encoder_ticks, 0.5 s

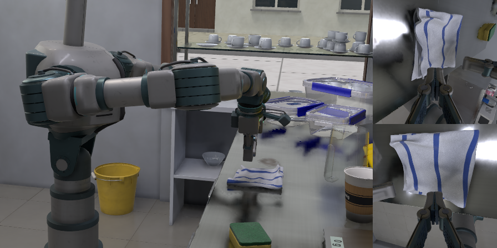R joints 105 10 -98 91 -78 69 -102, 471 97 73, 0 25 -97, 1 -97 -25, 0. L joints 77 66 -76 106 -57 60 -152, 473 196 58, 1 -75 -66, 1 -66 75, 0. Torso joints 287. Base. Camera 565 -1333 501, -18 96 -24, 98 19 3
3244,2165,930,3081,1164,2833,888,0,2918,2795,1183,3250,1395,2733,322,0,287,0,0,2048

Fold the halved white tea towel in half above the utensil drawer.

3243,2169,934,3078,1171,2837,880,0,2914,2808,1185,3265,1397,2730,325,0,287,0,0,2048
